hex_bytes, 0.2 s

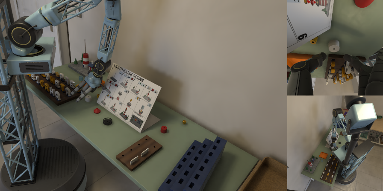R -309 880 1379, -39 90 20, -57 -6 -82, 54, tips 0 -40 176, 30 125 157, 0 37 178, -30 122 159. Base. Camera 951, 4 54 84, 100 -8 0

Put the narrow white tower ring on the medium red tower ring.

84A7E8896800800800A4E800800800800800800800800800800800800800800800
